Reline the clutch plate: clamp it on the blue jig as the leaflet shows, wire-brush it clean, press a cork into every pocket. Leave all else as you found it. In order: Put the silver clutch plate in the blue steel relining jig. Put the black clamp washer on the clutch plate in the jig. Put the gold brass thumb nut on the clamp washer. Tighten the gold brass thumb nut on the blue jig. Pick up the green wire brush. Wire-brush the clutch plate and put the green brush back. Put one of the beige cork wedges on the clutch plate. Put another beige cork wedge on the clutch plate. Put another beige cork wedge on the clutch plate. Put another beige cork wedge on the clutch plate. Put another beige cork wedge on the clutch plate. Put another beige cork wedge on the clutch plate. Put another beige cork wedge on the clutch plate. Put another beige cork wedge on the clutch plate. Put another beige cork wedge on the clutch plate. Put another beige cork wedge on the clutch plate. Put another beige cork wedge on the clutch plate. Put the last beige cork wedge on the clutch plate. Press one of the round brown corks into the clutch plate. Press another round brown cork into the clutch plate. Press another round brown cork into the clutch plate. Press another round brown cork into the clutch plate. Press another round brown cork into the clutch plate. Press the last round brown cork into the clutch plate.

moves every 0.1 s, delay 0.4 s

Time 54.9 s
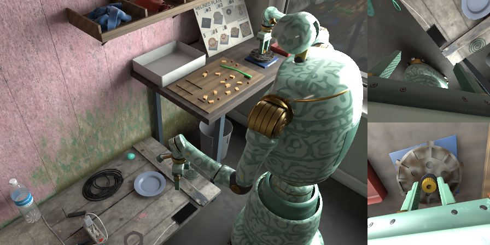C541 R613714655500600500434500425036e663667604 L493778472500600499515501599110e552733433

hold
hold
hold
R500499500500500500482
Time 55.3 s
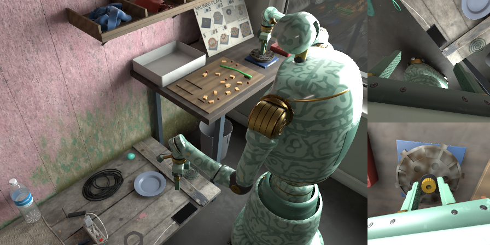C541 R613714655500600500455500411036e663667604 L492778472500600499515501599110e552733433

hold
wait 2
R501499500500509500500
R501499500500524500500
R501499500500538500500
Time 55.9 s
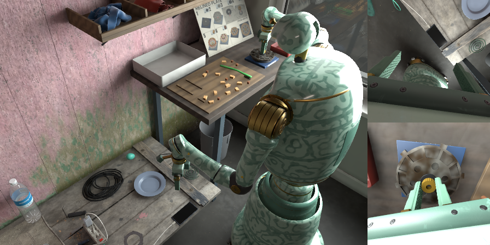C541 R613714655500600500455500411027e663667604 L492778472500600499515501599110e552733433

R501499500500548500500
R501499500500552500500
R501499500500553500500
R501499500500554500500
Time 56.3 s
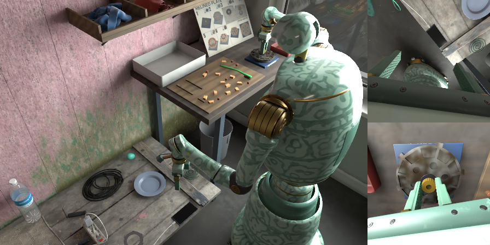C541 R613714655500600500440500420027e663667604 L492778472500600499515501599110e552733433

R501499500500554500500
R502499500500554500500
R502499499499554500500
R502499499499553500500
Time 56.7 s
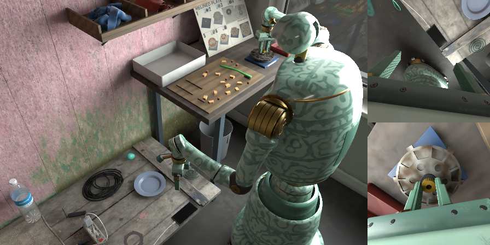C541 R612714655500600500401500484027e664666604 L492778472500600499515501599110e552733433

R502499499500553499500
R502499499500554499500
R502499499499554500500
R502499499499554500500
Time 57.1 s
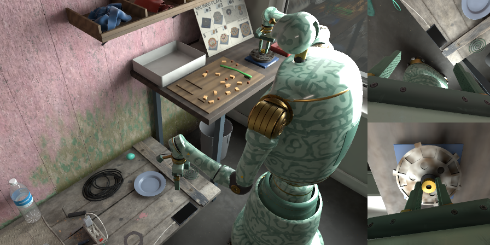C541 R612714655499600500422499563027e664665604 L492778472500600499515501599110e552733433

R502499498499553499500
R502499498499553499500
R502499498499554500500
R502499498499554500500
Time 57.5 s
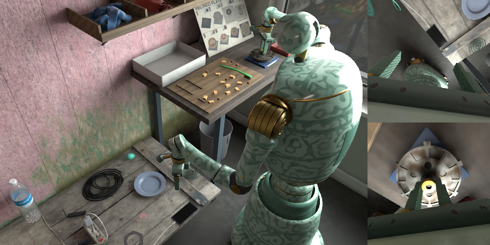C541 R612714655499600501493499600027e664664604 L492778472500600499515501599110e552733433

R501499498499554500500
R501499498499554500500
R501499498499553500500e501494500
R501499498499553500500
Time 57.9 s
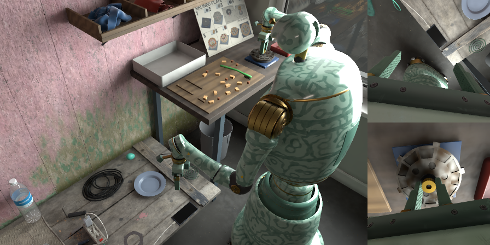C541 R612714655499600501569500573027e665663604 L492778472500600499515501599110e552733433

R501499498499554500500
R501499498499554501500
R501499499500554500500
R501499499500546500500
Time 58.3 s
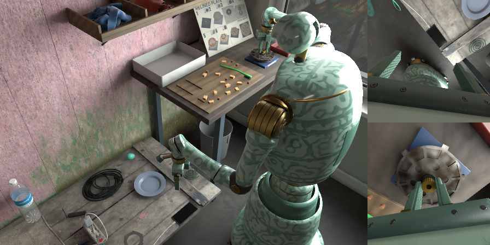C541 R612714655500600501600500499027e664662604 L492778472500600499515501599110e552733433

R501499499500533500500
R501499499500519500500
R500499499500508500500
hold
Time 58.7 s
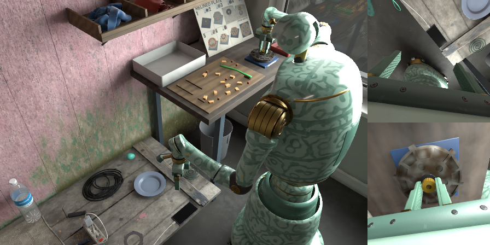C541 R612714655500600501567501425027e664661604 L492778472500600499515501599110e552733433

hold
hold
hold
hold
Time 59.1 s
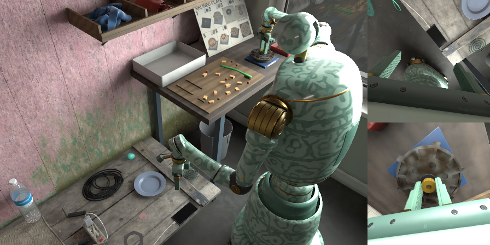C541 R612714655500600501538501408027e664661604 L492778472500600499515501599110e552733433

R500498498
hold
hold
R500498498500500500515
R500498498500499500509
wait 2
R500500500500492500500
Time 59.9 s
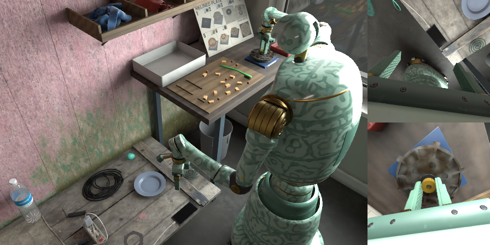C541 R612714655500600501538501408027e664661604 L492778472500600499515501599110e552733433

R500500499500477500500
R500500499500462500500
R501499500500452500500
R501499500500448500500
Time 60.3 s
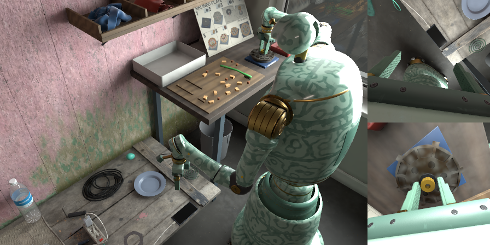C541 R612714654500600501539501408036e665661604 L492778472500600499515501599110e552733433

R500500499500447500500
R500500499500447500500
R500500500500447500500
R501499500500447500500
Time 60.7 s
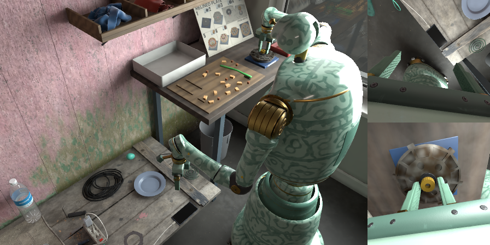C541 R612714654500600501580501440036e665661604 L492778472500600499515501599110e552733433

R501499499500447500500
R501500499500447500500
R500500500501446500500
R500499500501446500500
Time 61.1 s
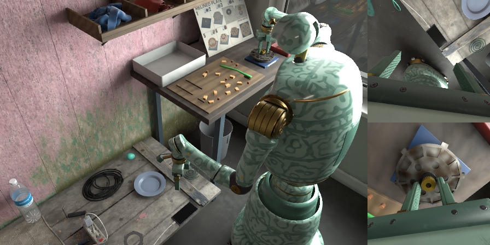C541 R612714654499600501598500518036e665662604 L492778472500600499515501599110e552733433

R500499499500447500500e500498500
R501500500500447500500
R501499500500447500500
R500500500500447500500
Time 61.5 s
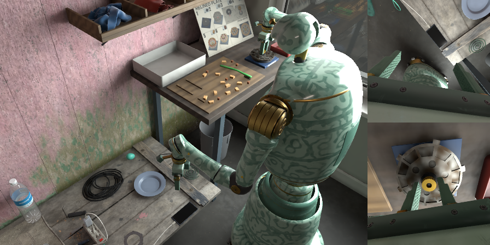C541 R613714654499600501553500585036e665663604 L492778472500600499515501599110e552733433

R500500500501447500500
R500499500501447500500
R500499500500446500500
R500500500500447500500
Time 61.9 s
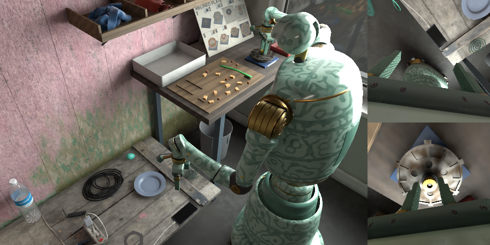C541 R613714654500600500474500597036e664663604 L493778472500600499515501599110e552733433

R500500500500447500500
R500499499500447501500
R501499499500447501500
R501499500501446500500
